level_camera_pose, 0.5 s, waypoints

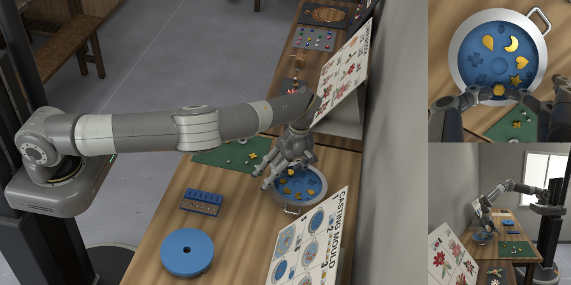R 234 1082 996, -3 100 -1, -92 -4 -39, 19, tips 0 -23 158, 30 110 168, 0 19 160, -30 113 167. Camera 1122, -1 69 72, 100 1 0
R559770499497600499408496461019t500500500i500500500m500500500r500500500

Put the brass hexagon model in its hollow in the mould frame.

R559774499497600499407496462004t500502499m500496499r500504497
